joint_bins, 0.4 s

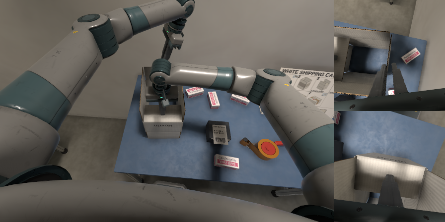R joints 68 7 -89 99 68 -92 82, 495 82 1010, 0 0 -100, -17 99 0, 0. L joints 82 8 -84 56 73 -105 -18, 729 111 1118, -9 28 -96, 91 41 4, 15. Torso joints 915. Base. Head 8 58. Camera 126 10 1625, 52 7 -85, 14 -99 0

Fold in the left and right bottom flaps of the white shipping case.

128 128 128 128 128 128 128 0 125 131 138 122 128 131 169 20 128 128 128 128 128 128
